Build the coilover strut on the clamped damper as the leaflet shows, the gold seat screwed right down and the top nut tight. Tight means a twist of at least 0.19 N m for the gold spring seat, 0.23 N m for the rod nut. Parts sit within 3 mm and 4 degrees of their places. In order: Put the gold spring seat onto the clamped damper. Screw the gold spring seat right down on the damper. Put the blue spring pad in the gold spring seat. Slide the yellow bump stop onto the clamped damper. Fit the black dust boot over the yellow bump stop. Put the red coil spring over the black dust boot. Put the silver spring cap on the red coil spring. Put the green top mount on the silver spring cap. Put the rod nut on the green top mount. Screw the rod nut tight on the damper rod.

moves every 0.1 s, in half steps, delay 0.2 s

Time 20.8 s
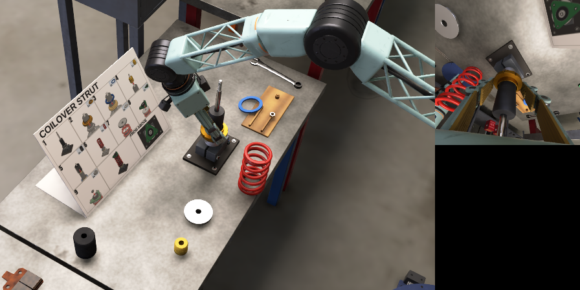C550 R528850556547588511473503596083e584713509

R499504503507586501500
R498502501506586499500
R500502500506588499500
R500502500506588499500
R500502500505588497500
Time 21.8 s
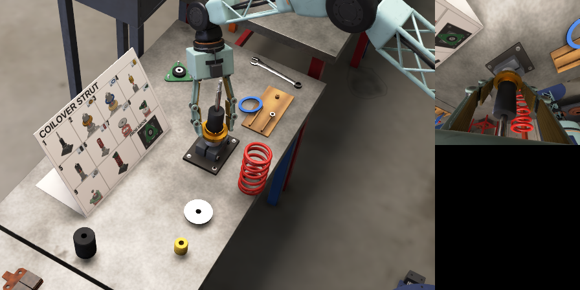C550 R529850557510589455597501525083e600712539

R499502498498586496500
R499502498498584496500
R498500496500584496500
R498500496500582496500
R498500496499580494500
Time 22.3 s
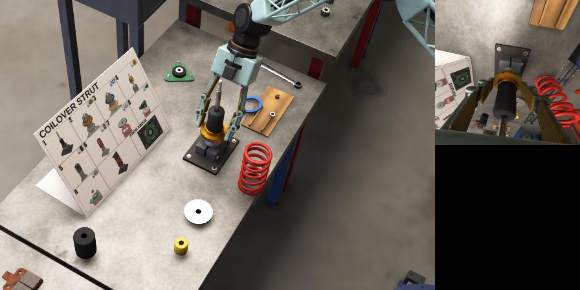C550 R530850557473588460585502447083e614691542

R498500496497576495500
R498500496497562493500
R499500498497544493500
R499500498497522493500
hold
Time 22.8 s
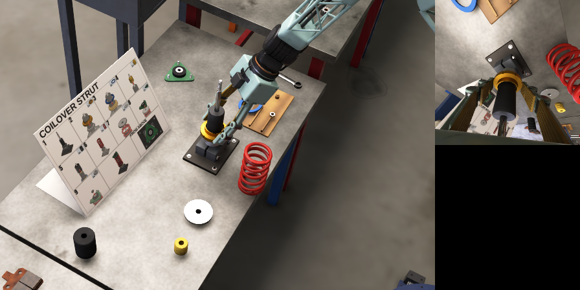C550 R530850557454588487531502405083e619676533

R500500500495502503500
R500500500
hold
R500500500497500499517
hold
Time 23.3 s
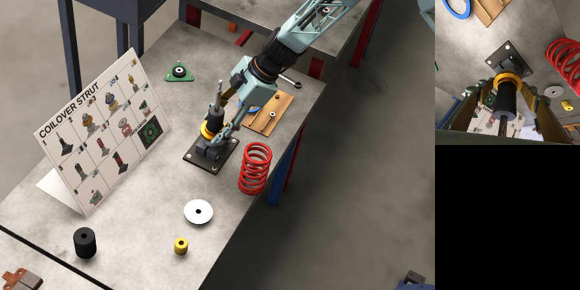C550 R530850557455589490525501403083e618674530

hold
hold
R500500500498498501500
R500500500498486501500
R498500501498470501500
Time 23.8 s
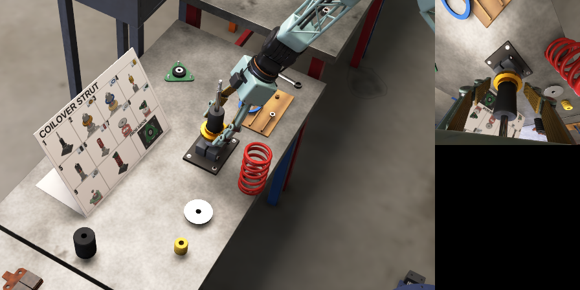C550 R530850557455588489525500403100e618674531

R498500501497448499500
R498502501499430498500
R499502503500416500500
R498502501498410501500
R499502503497406499500
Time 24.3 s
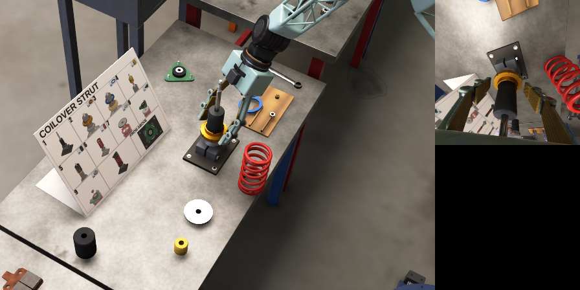C550 R529850557464589472562500422100e618680536

R498504501497406499500
R498502501497406499500
R497502499497406499500
R495502498497404499500
R494504496499404498500
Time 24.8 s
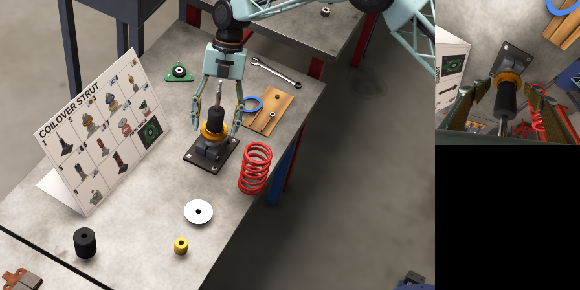C550 R529850558498589454600500495100e608700542

R496504495500404500500
R497504493500404500500
R498504492501404497500
R497504493503404496500
R497502493503404496500
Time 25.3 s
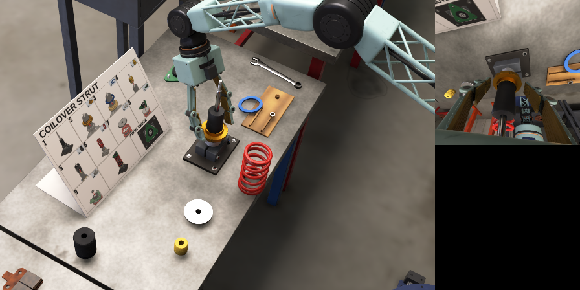C550 R529850558533589467569501572100e593720534

R497500493502404499500
R497500493502402499500
R498498492504402500500
R497500493504402500500
R497498495504402500500
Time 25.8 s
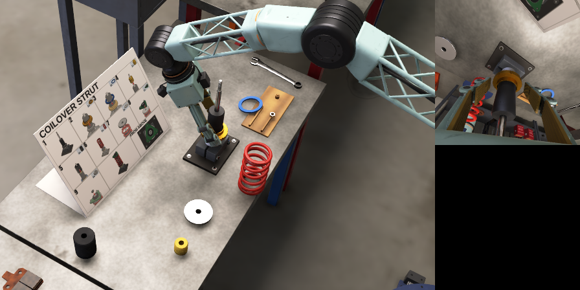C550 R529851557547588502491502600100e584720517

R497498495503402501500
R501498493503404501500
R502496495502404504500
R502498495499404503500
R504496494499406503500
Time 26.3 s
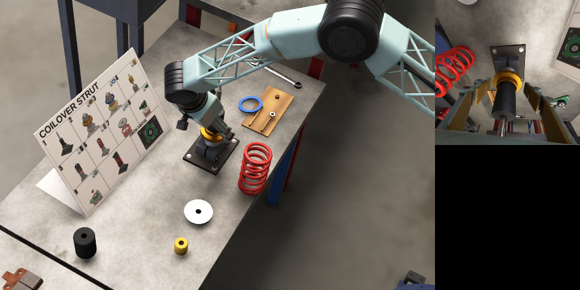C550 R529851557528588538419501558100e587699499

R502498495499408503500
R503498492498422501500
R502498495496442502468
R501500497496466502500
R502500499498486501500
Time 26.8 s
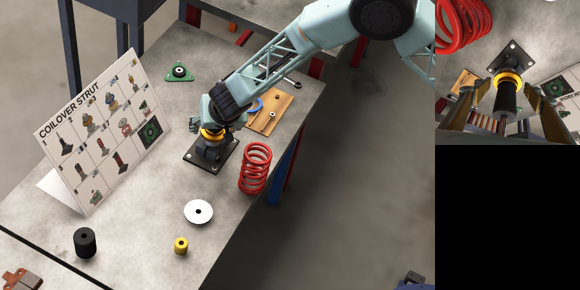C550 R529850556493588547401501484100e597679495

hold
hold
hold
hold
R497502499498510501500
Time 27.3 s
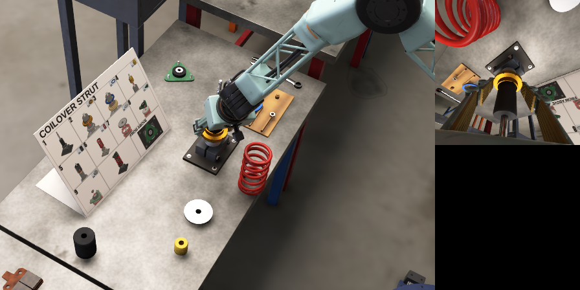C550 R529850556488588546404500474083e600676497

R497502499498526501500
R497502499500546500500
R496502502505566502500
R496502502504578500500
R496502502503584501500
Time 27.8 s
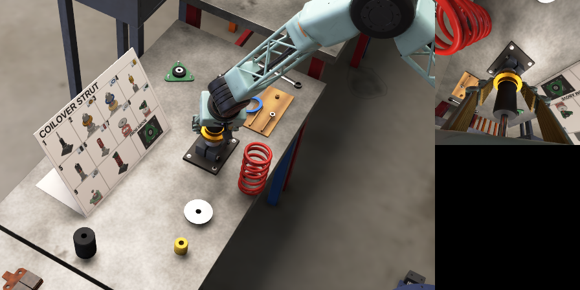C550 R529850556503589546400501506083e595682495

R496502502505584502500
R497502504505584502500
R499504503505584502500
R499504503504584505500
R499504503506584504500
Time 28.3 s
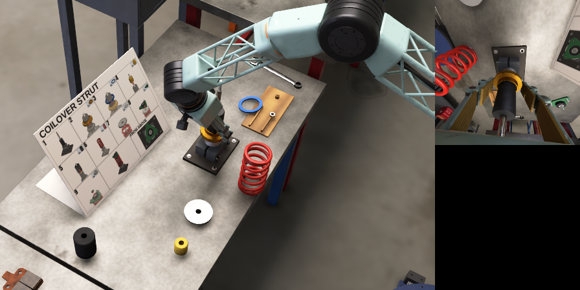C550 R528850556535588532429503570083e587698499

R502504504506586504500
R501504502506586504500
R501504502505586502500
R501504502507586501500
R501502502506588499500
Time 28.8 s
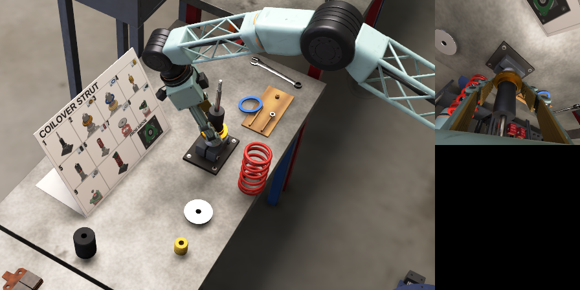C550 R528850557548588498499503600083e584720514

R500502500506588499500
R500504500506588499500
R500504500505588497500
R500504500505588497500
R500504500503588496500
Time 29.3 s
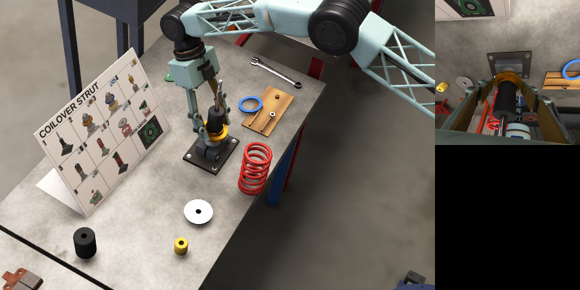C550 R528850557532588465571502571083e591724532

R500502500501586497500
R500502500500586496500
R499502498498586496500
R499502498498586496500
R499502498498584496500
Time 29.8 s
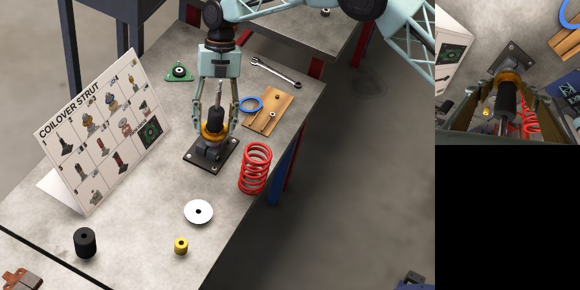C550 R529850557498588453600501497083e605705541

R498500496500586496500
R498500496500584496500
R498500496498580496500
R498500496498576496500
R498500496497566495500
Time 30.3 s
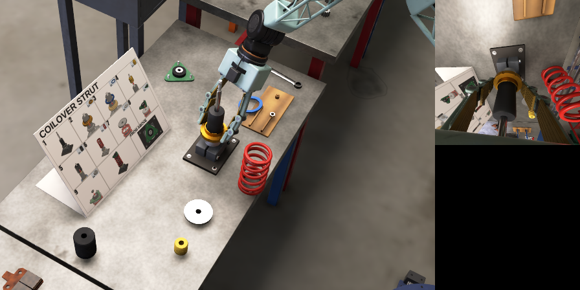C550 R530850557463588469567502426083e617684540

R496500497498550492500
R496502497497528493500
R497502499496512497500
hold
hold
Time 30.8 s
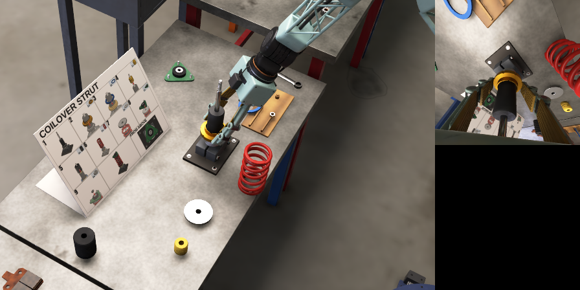C550 R530850557455589490526502403083e618674530

R500500500496500497517
hold
R500500500496500502500
hold
hold
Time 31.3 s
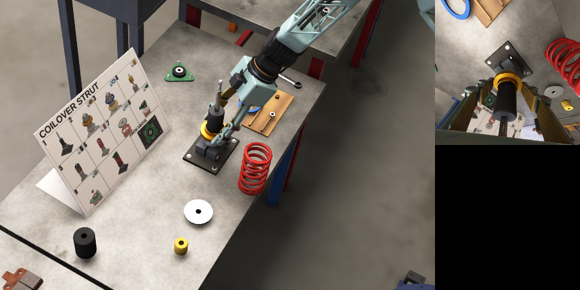C550 R530850557455588489525501403091e618675531

hold
R500500500500498500500
R500500500500484500500
R498502501500466500500
R498502501500444500500
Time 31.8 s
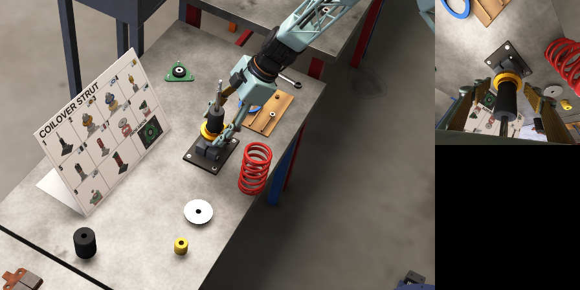C550 R530850557455588487527500404100e618675531

R496502502498426501500
R497502504498414501500
R499504503497408499500
R498502501497406499500
R498500501497406499500
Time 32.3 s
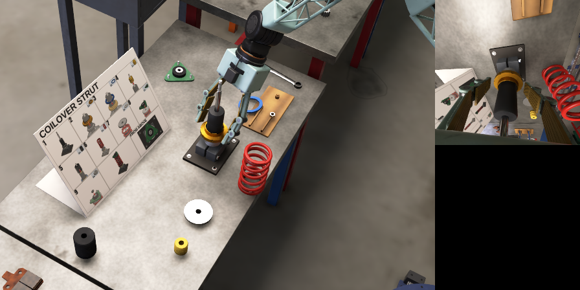C550 R529851557473589462582500442100e615688540

R498502501497404499500
R496502500498404501500
R495504498499406498500
R496502495499406498500
R496504495499404498500
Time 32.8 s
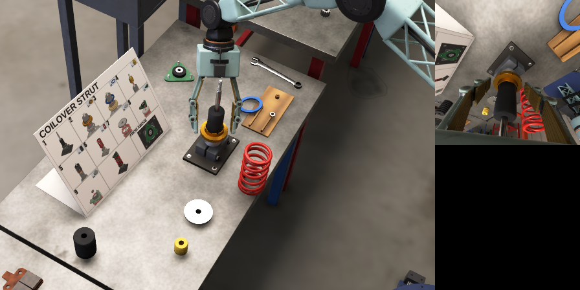C550 R529850558507588454599501516100e604706542

R497502495501404497500
R497502495502404499500
R497500493502404499500
R499500494503402496500
R499500494504402498500
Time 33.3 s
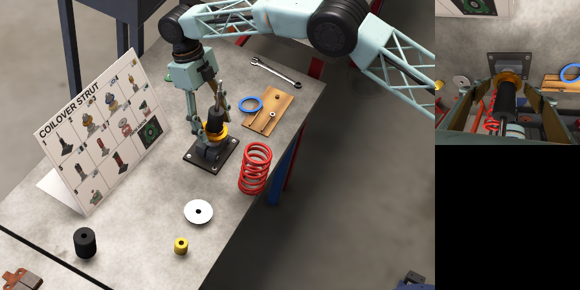C550 R528851557538589474554502584100e590723530

R498498496504404498500
R498496496504404500500
R497498495504402500500
R501496493504402500500
R499498494503402501500
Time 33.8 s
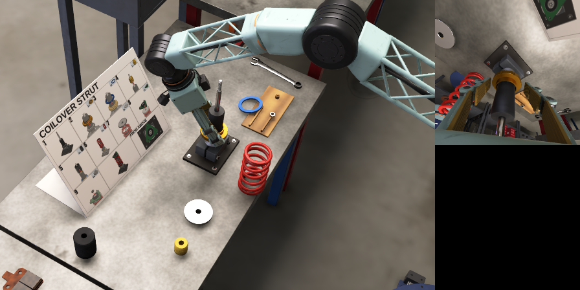C550 R528851557545589512471502596100e584716512

R499498494503404501500
R500496496502404504500
R499498494502404504500
R502496495499406503500
R502498495498410501500
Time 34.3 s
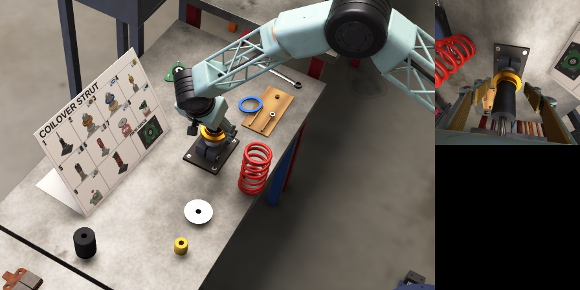C550 R529851557520588543408501540100e589693497

R503498496498426501500
R503498496496446502468
R501500497496470502500
hold
hold
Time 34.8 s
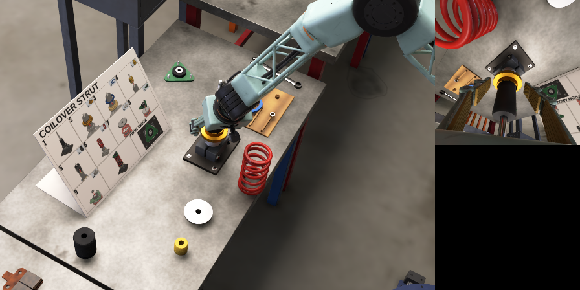C550 R529850556488588546403500474097e599677497

hold
hold
hold
R497502499500512500500
R497502499500530500500
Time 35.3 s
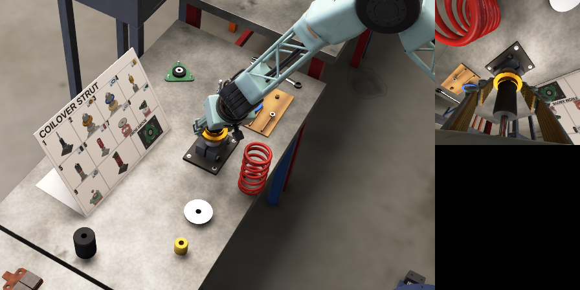C550 R529850556488588545404500474083e600676497

R496502500501552502500
R496502502503570501500
R496502502504580500500
R496502500505584502500
R498504501505584502500
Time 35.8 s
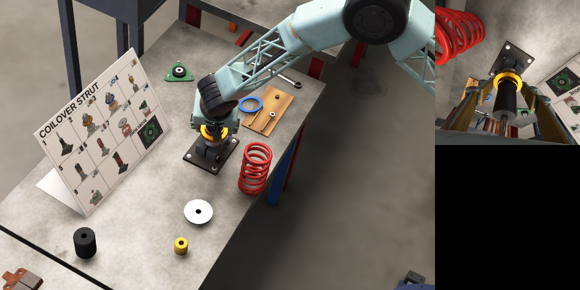C550 R529850556509589544401501517083e595683496

R498504501505584502500
R499504503504584505500
R496502502506586504500
R497502504505586502500
R499502503505586502500
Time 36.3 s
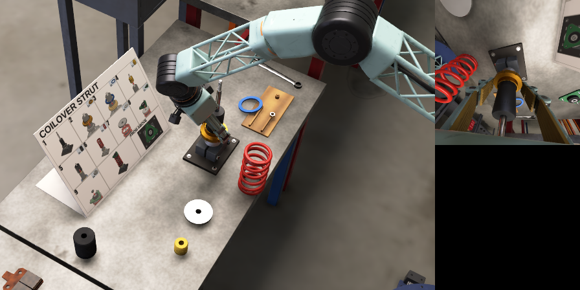C550 R528850556540588525443503582083e585704502

R499502503506584504500
R499502503506586504500
R501502502506588504500
R501504502507588501500
R503504501506586499500
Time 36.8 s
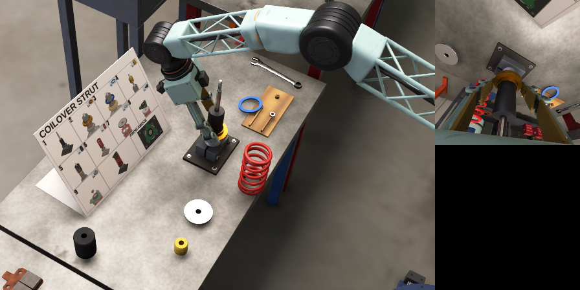C550 R528850557547588489518502598083e584723519

R503504501505586497500
R503502501505586497500
R503502501503588496500
R502502499500588496500
R502502499500588496500
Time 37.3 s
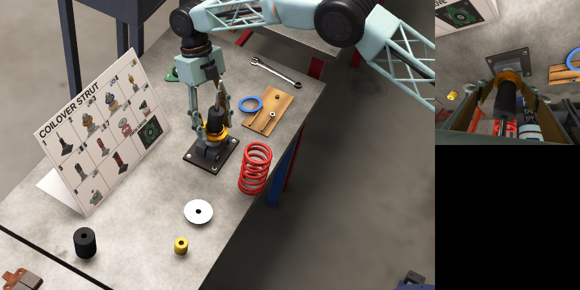C550 R529850557525589461583502556083e594720535

R502502499500586496500
R502502499500586496500
R504504498498586496500
R504504498498586496500
R501502497497584495500
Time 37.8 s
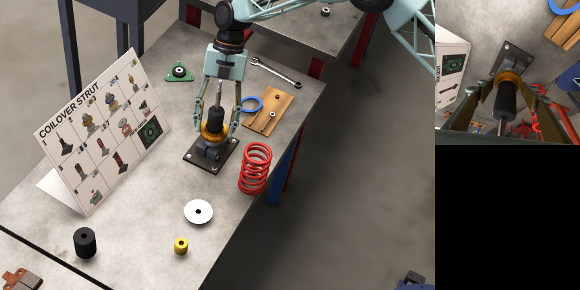C550 R529850557488588455598502478083e608700542

R501502497498582492500
R498502496498580492500
R498500496497576493500
R499502498497564493500
R499502498497548493500
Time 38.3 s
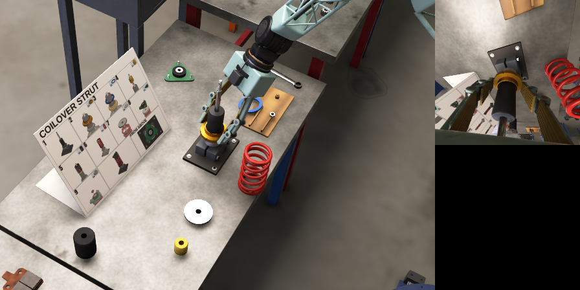C550 R530851557457587476553503416083e618681538

R500502500495528494500
R500502500496516497500
hold
hold
R500502500500512500500
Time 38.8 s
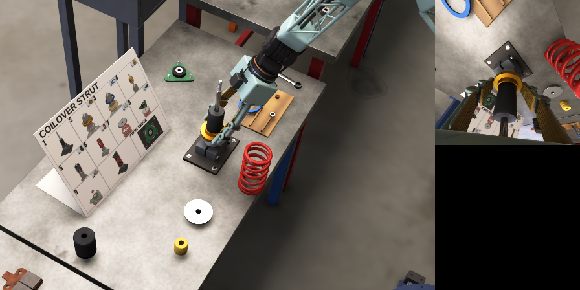C550 R530851557455588487527500404082e618675532

R500502500500520500500
R500502500500524500500
R502502499499522498500
R502502499499520498500
hold
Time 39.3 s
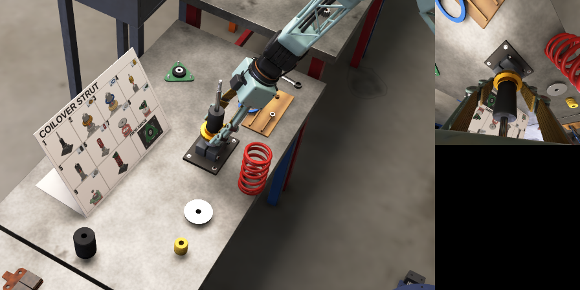C550 R529851557453588492518500402082e618674530

hold
R503502501499510498525
hold
hold
R503500501499510498500
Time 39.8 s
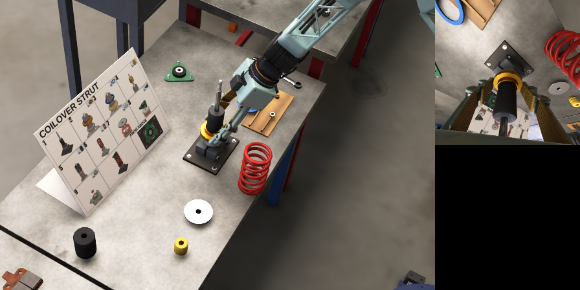C550 R530851557453588494514500401082e617674529

R499498498
hold
R502500499
R514494502
R531486505500498500500
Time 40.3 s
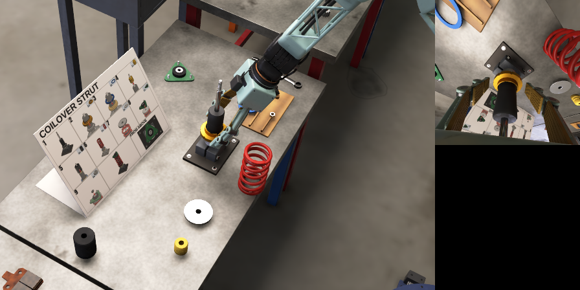C550 R530851557454588495510500401107e617673528

R554480517498490501500
R570476531496480502497
R567480550495466503500
R558486559492456502500
R548494566491448500500
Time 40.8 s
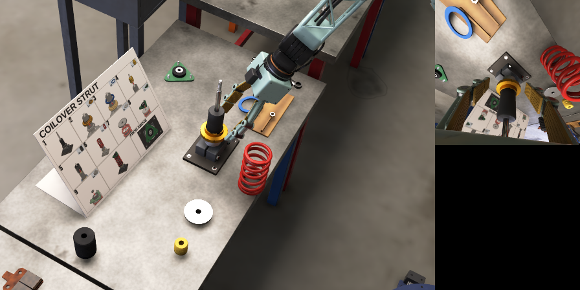C550 R542846561453588491519500402104e624669532

R541494574491442500500
R533498580489438501500
R528506584489434501500
R525512581489436501500
R520514577491438500500
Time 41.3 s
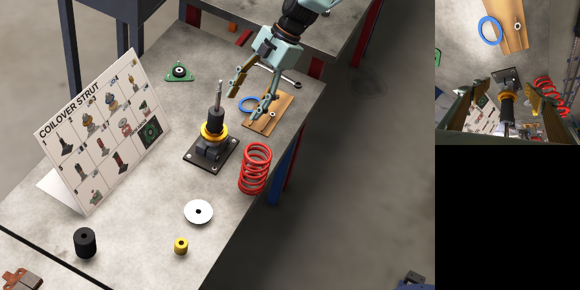C550 R552844579463586464564495423104e634678552

R518516571492440497500
R513520562492442497500
R510524555492446497500
R510530546492448497500
R511532537494446496500
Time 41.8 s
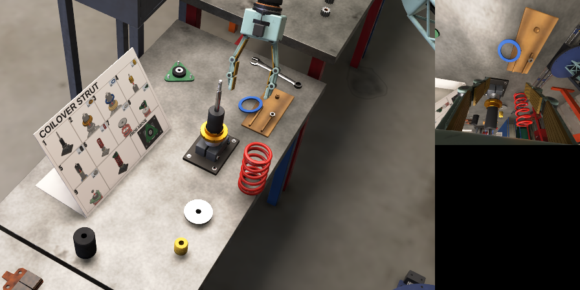C550 R557847597490582444594489468104e629707569

R510536531496448495500
R506540522496450495500
R508542516496454495500
R506540508496462495500
R505534502497470495500
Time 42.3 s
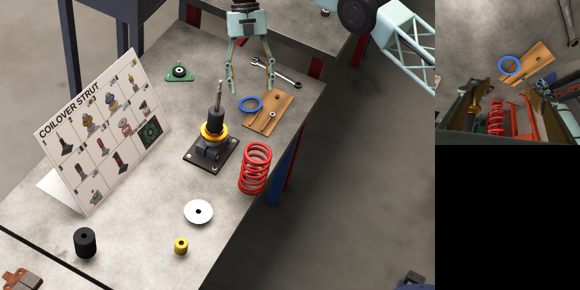C550 R559855606519580443598487514104e619742573

R504522498498482496500
hold
hold
hold
R499502498
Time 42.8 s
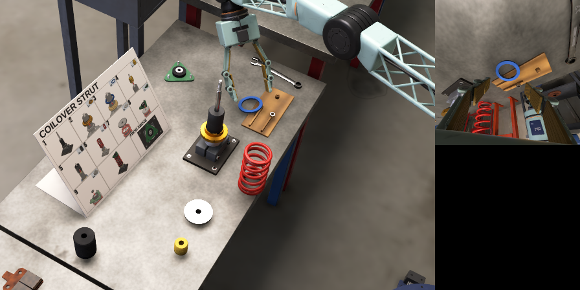C550 R560860607530578446594485531104e614763571

hold
hold
R498502501
hold
hold
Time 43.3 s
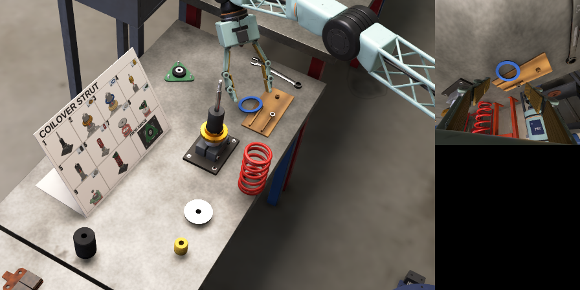C550 R560861607530578446594485531104e613763571

R500498500
hold
R500504500
R503514501
R505526502
R505534502
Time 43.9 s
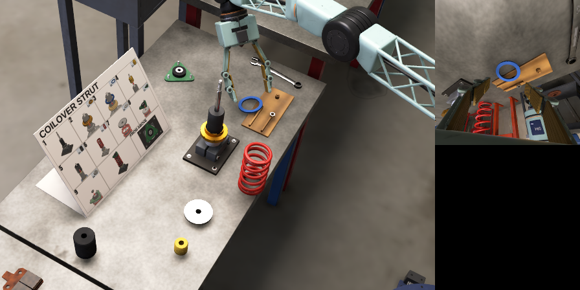C550 R559861607530578446594485531104e613764571

R504536500
R502532499499498498500
R500522500
hold
hold
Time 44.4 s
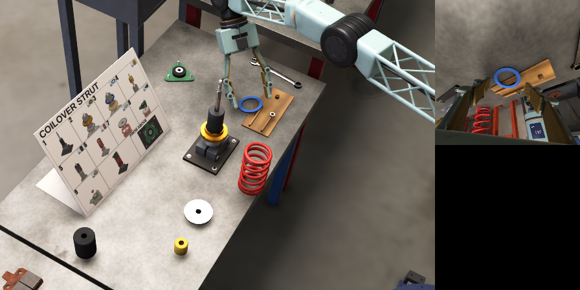C550 R561869607531578446594485531104e614772571

hold
R500500500500500500461
hold
hold
hold
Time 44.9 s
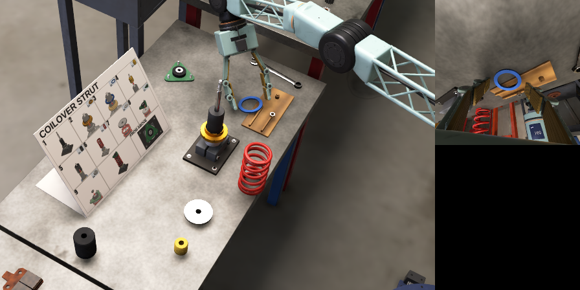C550 R560870607532578446593484532104e613775571

hold
hold
R500494500
R498480501
R499460503501500502500
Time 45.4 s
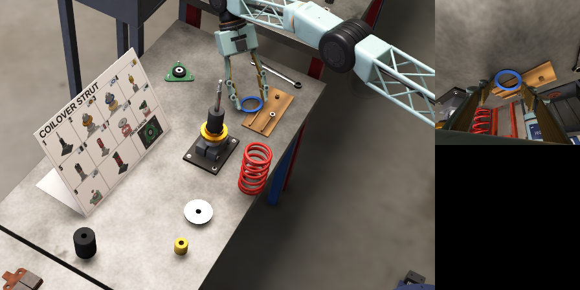C550 R560870607531578446593484532080e613775571

R501436502504500503500
R503416501
R500406500504500505500
R498414501
R497432499502500504500
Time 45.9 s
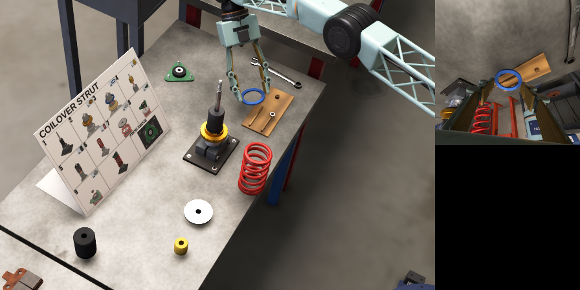C550 R561858607530579446594485531080e614759571

R496458500
hold
hold
R502502499
hold
